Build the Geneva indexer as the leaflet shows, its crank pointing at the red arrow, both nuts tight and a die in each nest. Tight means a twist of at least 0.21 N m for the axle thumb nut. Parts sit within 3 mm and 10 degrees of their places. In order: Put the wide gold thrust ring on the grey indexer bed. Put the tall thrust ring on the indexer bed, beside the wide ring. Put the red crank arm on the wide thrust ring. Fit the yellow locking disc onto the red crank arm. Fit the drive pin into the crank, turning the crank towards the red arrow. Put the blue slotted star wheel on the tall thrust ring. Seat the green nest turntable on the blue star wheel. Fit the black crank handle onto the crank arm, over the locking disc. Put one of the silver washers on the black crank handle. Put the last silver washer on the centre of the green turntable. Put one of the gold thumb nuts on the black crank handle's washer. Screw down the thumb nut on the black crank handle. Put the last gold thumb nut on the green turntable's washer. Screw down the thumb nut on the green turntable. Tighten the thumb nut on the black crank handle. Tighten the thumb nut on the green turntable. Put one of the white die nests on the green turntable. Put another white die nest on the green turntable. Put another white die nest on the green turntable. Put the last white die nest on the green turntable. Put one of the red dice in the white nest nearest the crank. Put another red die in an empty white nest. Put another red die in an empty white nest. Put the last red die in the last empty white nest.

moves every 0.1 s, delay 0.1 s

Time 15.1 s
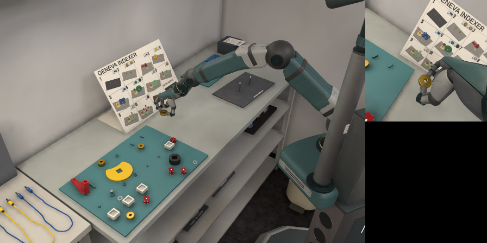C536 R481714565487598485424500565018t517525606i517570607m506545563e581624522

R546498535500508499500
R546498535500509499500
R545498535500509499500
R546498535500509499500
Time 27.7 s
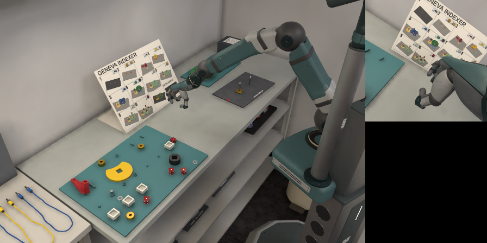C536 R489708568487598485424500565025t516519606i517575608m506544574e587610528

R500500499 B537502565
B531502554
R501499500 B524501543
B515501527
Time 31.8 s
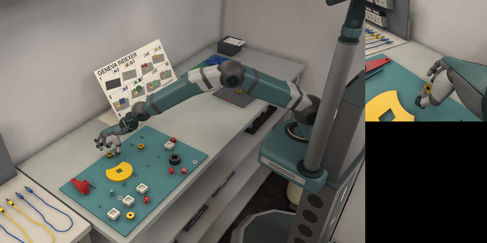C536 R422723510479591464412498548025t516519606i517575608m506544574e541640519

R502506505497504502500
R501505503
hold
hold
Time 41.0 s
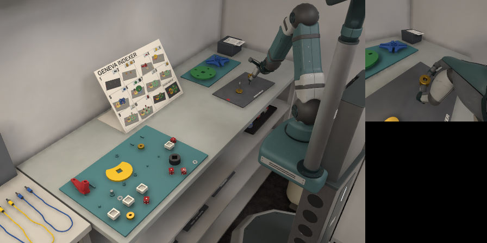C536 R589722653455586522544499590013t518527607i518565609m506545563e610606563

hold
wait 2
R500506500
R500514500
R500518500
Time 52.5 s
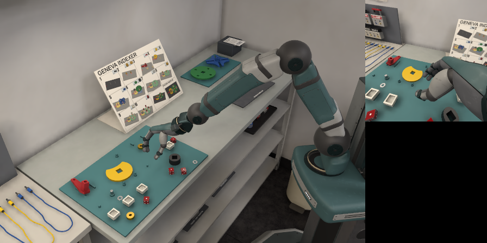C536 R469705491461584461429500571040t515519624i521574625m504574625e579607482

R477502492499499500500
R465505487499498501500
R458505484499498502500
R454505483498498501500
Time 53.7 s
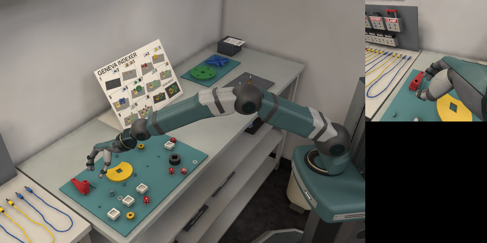C536 R419710472462580453424502565040t515519624i521574625m504574625e548640478

R479509493
R490507497
R496505500
R499503500
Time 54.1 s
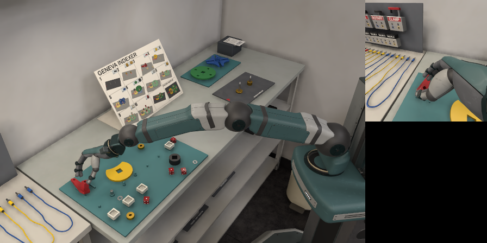C536 R411714469462579452424502565040t515519624i521574625m504574625e541655476

hold
hold
hold
hold
R501507501499501500500
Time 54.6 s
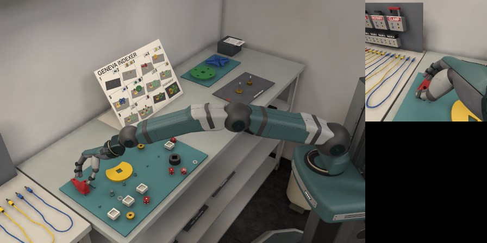C536 R410714469461579452424501565040t515519624i521574625m504574625e541656476

R500515501
R500517500499501501500
R500514500
R500509500
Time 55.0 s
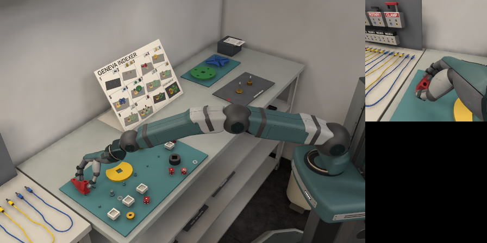C536 R410720469460578452425502566040t515519624i521574625m504574625e541657476

R500506500
R500503500
hold
Rt500506500i500495500m500494500
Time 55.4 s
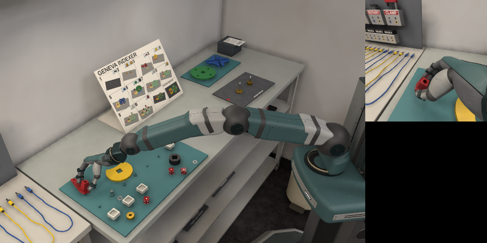C536 R410722469460578452425502566040t515519624i521574625m504574625e540659476

Rt500512500i500489500m500488500
Rt500512500i500489500m500488500
Rt500511500i500488500m500489500
Rt500502499i500498499m500500499
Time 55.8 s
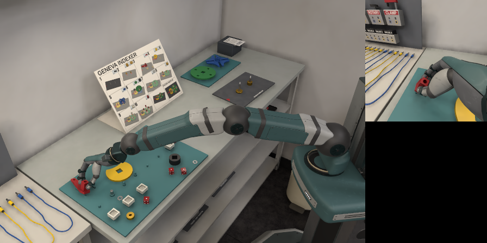C536 R410722469460578452425502566019t515530625i521564625m504563625e540659476

Rt501508497i500496498m500499498
Rt501516494i500492496m500497497
Rt502518494i499489496m500494498
hold
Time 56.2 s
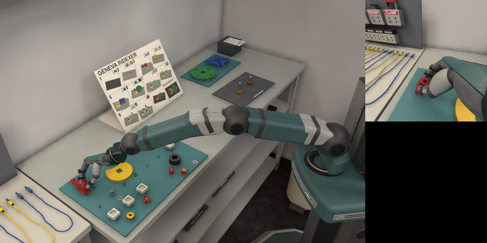C536 R410722469460578452425502566015t515533623i521563625m504563624e540659476

hold
R500493500i500489497
R501485501
R507470507
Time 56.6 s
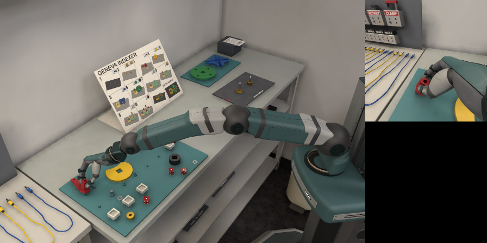C536 R410720469460578452425502566015t515533624i521563625m504562624e540658476

R514459514501501499500
R525464525502502499500
R533479533502503499500
R538491538502504498500
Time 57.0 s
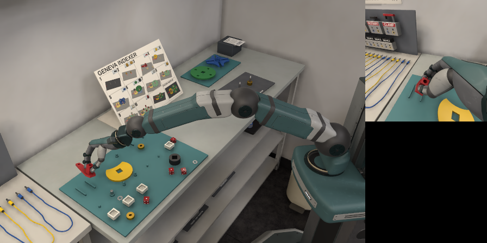C536 R418707477459579454426501567015t515533624i521562625m504562625e546644479

R539496540502504498500
R540498541502505498500
R540499541502505498500
R539499540502505498500
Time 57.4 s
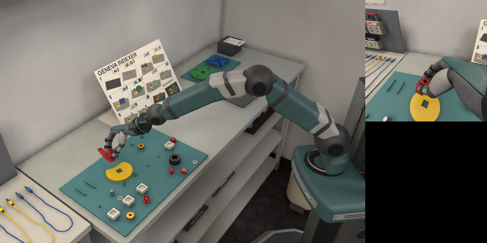C536 R435705493457581459431500572015t515533624i521562625m504562625e556627484

R539500540502505498500
R539500541502505498500
R540499542502506498500
R540499541502506498500
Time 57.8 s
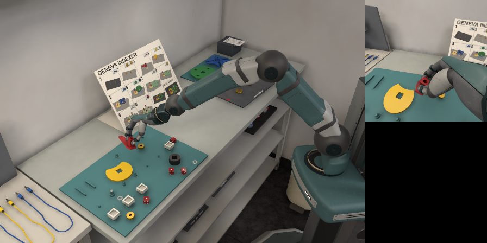C536 R451704510456583465437499578015t515533624i521562625m504562625e566617489

R540499541502506498500
R539499541502506497500
R539498542502507497500
R539499542502507498500
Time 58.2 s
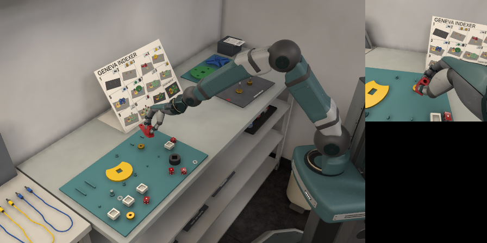C536 R468704527456585471444499583015t515533624i521562625m504562625e576611493

R540499541502508498500
R540499541501508497500
R540499542501508497500
R539499542502508498500
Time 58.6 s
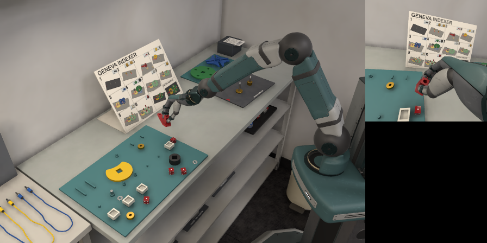C536 R483704542455586477453499588015t515533624i521562625m504562625e584607497

R540499542502508498500
R540498542501509498500
R541499542501509497500
R540499542501509497500
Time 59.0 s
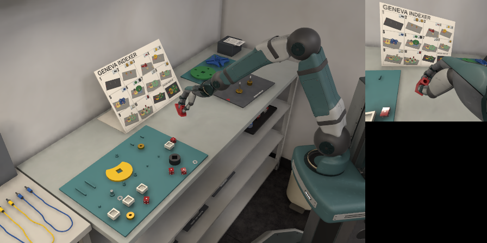C536 R501703561455588485466498594015t515533624i521563625m504562625e591604500

R540499542501509497500
R541499542501509497500
R541499541501509498500
R541498541501509498500t501515495
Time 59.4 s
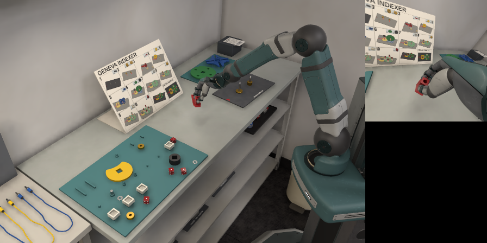C536 R518703578457590492478498598015t515533624i521563625m504562625e596604503

R541498542501508497500
R541499542501508497500
R541499542501509498500
R541499541501509498500
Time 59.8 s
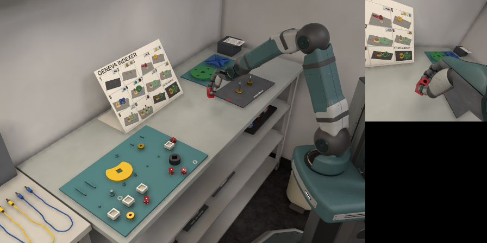C536 R534703595459591498490498599015t515532624i521562625m504562625e601604508

R541498541500508497500
R541499542500508497500
R541499541501508498500
R541499541501507498500
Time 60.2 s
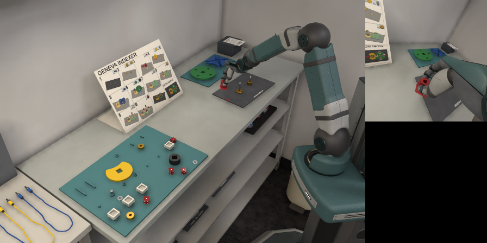C536 R551702612462593502502498600015t515532624i521562625m504562625e604606515

R542498541500507497500
R541499541500507497500
R538501538500506498500
R527507525500504499500
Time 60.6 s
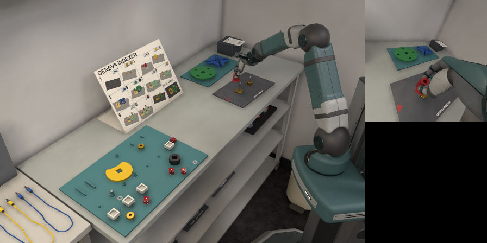C536 R567702629466594506512498599015t515532624i521562625m504562625e608610523

R514512512
R505511504501501500500
R502506501
R501503500
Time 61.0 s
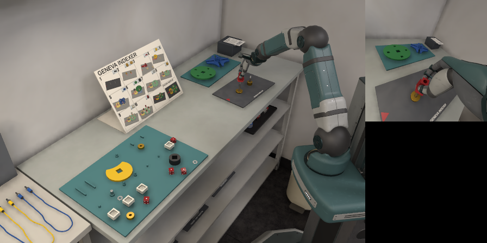C536 R573706634467594507515498599015t515532624i521562625m504562625e609614528

hold
hold
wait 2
R499500498502499500500
R499502497504499501500
